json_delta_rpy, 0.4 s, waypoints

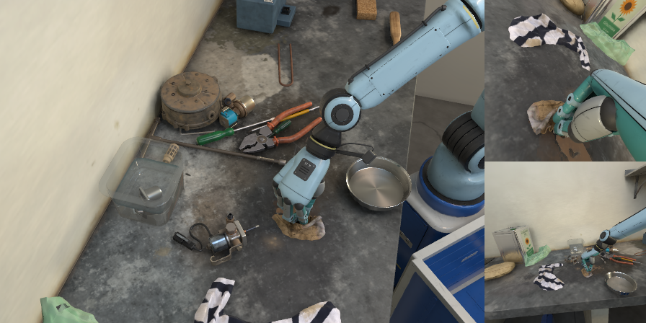R 254 538 872, 0 0 -100, -34 94 0, 0, tips 18 46 149, 28 57 149, 8 59 150, -12 49 72, -25 48 65. Camera -247 953 1826, 57 -30 -77, -48 -88 -1

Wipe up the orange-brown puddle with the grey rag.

{"arm": {"position": {"x": -28.6, "y": 6.8, "z": -0.2}, "rotation": {"roll": 0.1, "pitch": -0.1, "yaw": -0.4}, "thumb": {"thumb_x": 0.2, "thumb_y": 8.4, "thumb_z": -2.2}, "index": {"index_x": -0.8, "index_y": -2.5, "index_z": -0.5}, "middle": {"middle_x": -0.5, "middle_y": -5.1, "middle_z": -2.4}, "ring": {"ring_x": -0.1, "ring_y": 0.0, "ring_z": -0.1}, "little": {"little_x": 0.1, "little_y": -0.2, "little_z": -0.6}}}
